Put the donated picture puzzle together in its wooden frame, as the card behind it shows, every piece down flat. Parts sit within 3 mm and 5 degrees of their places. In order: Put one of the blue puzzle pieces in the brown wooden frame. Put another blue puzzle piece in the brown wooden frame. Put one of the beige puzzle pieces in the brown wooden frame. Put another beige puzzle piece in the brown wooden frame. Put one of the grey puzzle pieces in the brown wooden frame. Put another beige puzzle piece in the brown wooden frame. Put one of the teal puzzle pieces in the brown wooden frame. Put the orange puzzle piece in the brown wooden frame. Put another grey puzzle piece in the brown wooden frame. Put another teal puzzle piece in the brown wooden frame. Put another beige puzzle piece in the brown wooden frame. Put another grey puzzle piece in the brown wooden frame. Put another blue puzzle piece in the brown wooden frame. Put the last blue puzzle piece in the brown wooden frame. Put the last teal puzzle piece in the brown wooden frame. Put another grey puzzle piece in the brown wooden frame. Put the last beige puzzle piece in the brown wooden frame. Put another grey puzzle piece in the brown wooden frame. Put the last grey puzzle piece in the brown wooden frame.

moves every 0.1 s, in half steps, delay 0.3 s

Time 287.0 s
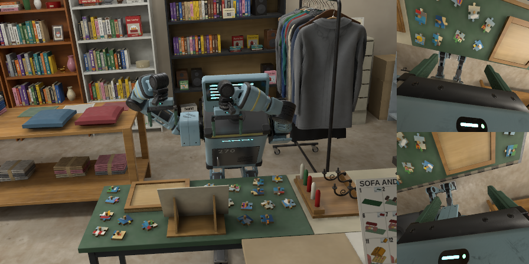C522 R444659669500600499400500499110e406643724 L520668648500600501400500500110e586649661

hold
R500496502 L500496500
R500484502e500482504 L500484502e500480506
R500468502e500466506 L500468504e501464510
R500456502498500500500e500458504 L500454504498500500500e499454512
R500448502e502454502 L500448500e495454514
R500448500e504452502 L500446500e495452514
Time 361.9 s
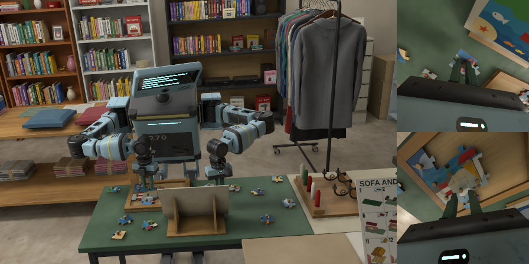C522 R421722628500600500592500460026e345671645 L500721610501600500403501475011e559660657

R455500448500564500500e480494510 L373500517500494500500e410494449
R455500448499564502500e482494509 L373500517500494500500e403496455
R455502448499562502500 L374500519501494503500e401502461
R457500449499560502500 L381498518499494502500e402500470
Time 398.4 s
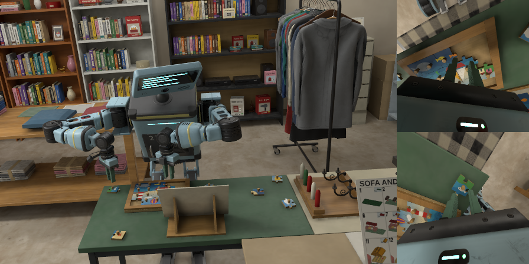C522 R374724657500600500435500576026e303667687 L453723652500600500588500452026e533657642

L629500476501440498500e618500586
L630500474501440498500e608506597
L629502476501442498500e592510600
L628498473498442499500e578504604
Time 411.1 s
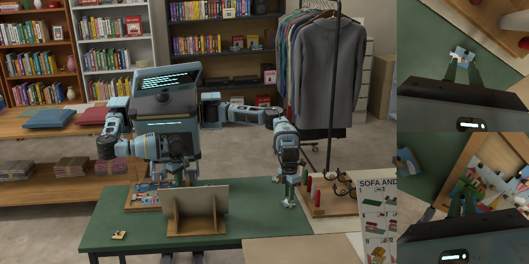C522 R459728644500600501433500426011e382671639 L582733607500600500536500407026e579665682

R500512500 L500508500
R500512500 L500504500
R498508499
hold
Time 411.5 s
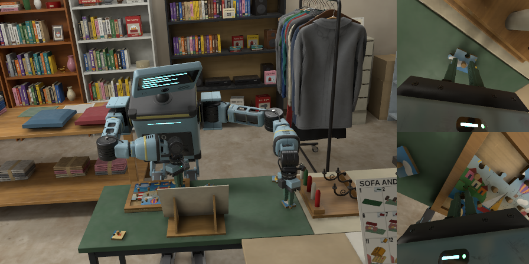C522 R458731644500600500433500426011e382673639 L582737607500600500536500407026e579666682

hold
R500502500499502502515 L502502501500500500474
hold
R501500498500500500500
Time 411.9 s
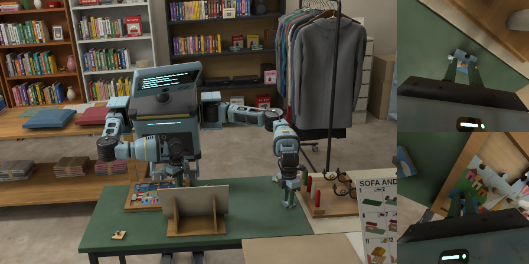C522 R458732644500600500433500426011e382673639 L582737607500600500536500407026e579666682

R499500497
R500498500 L500498500
R500484500 L500484500
R499466497 L496466499
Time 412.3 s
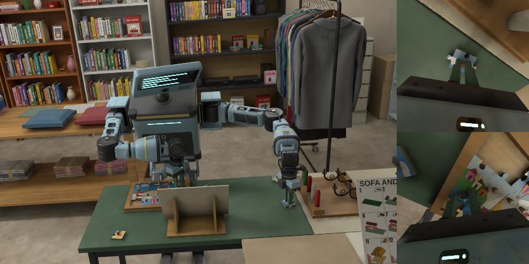C522 R458732643500600500433500426026e382673639 L582737607500600500536500407011e579666682

R489452488500506500500 L483450500500494500500
R480452474500516500500 L463444502500488500500e503476503
R464470451500526500500 L435446505500480500500
R450490431500536500500 L408456508500474500500
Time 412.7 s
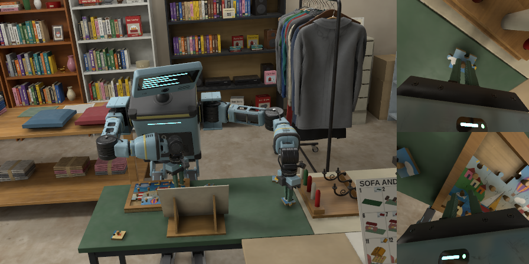C522 R458726642500600500431500427026e381670638 L581730607500600500537500407011e580664683

R436500416500546500500e444490503 L386474511500466500500
R429502407500552500500 L373492510501462503500
R426500402499554502500 L366500512501460503500
R426500402499554502500 L366502512501460503500e479488463
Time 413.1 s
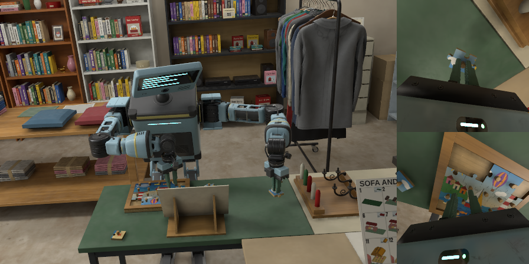C522 R447722629500600500415500448026e371667639 L562721608501600499554499416011e580661683

R427502400499554502500 L366500512499460502500
R425502401498554499500 L368498513500460500500
R425500401498554499500 L366500512500460500500
R426500402499554502500 L366502512499458502500e448494437
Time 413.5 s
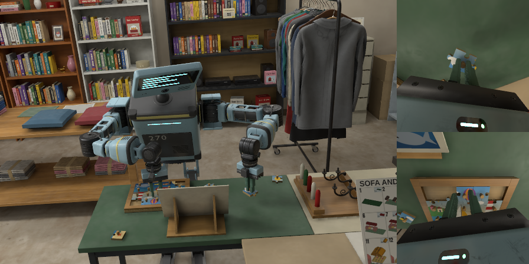C522 R433722610500600500402500481026e363666640 L537721610500600500574500433011e577659678

R429500401499554502500 L366502512499458502500e442490437
R428500403497552501500 L369500511501460503500e428492432
R434502411497548501500 L371500512501460503500e425492437
R443502421497542501500 L373500512500460500500e416496438
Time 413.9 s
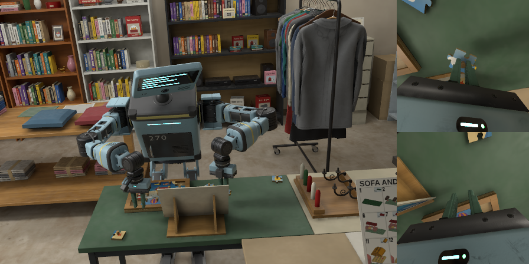C522 R415721586500600501404500527026e361666640 L504721613501600500592499462011e564657661

R457502436497534501500 L371498512500460500500e408496442
R466510452500526500500 L371502512500460500500e403494449
R480504467498516499500 L378498510499464502500
R491508484497506501500 L392502511499468502500
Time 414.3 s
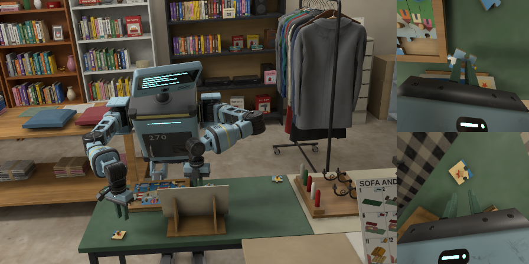C522 R402722569500600501418500557026e370667639 L476721616501600501600499491011e545656648

R498506493497502501500 L414510508499474502500
L435518505499480502500
L458522504500486500500
L478518503
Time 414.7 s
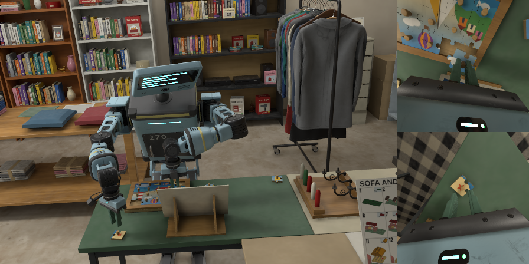C522 R398723564500600500422500563026e376667638 L455721618500600500599500513011e529656641

L493510502
L500504500499500502500
hold
hold
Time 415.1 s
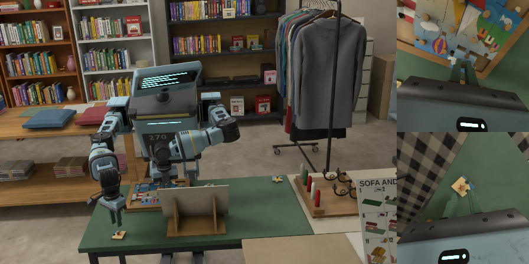C522 R399723564500600500423500563026e376667638 L447725618500600500598499521011e520658639

R500518500 L502510501
R500536500 L504520501
R500546500 L504522501
R500544500 L503518499
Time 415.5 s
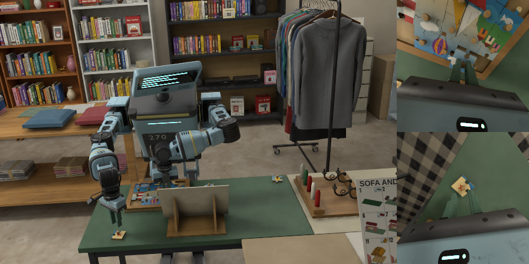C522 R399725564500600500423500563026e377667638 L447726618500600500598500521011e520659639

R499534502 L500514500
R502524501 L500512500
R500514500 L500512500
R500510500 L500512500
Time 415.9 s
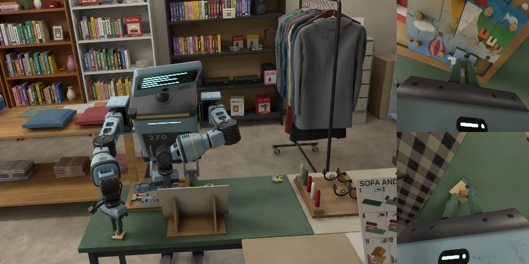C522 R399734564500600500423500563026e378672639 L447731618500600500598500521011e520661639

L498508499
L498506499
hold
hold
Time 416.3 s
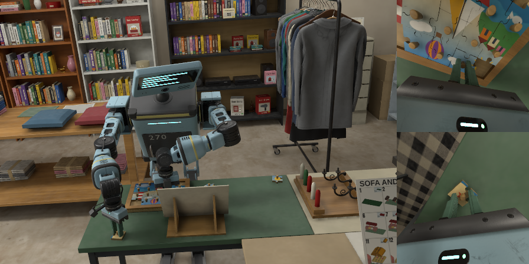C522 R399736564500600500423500563026e379673639 L447733618500600500598500521011e520663639

R500500500500500500474 L502502501500500500515
hold
hold
L500502500
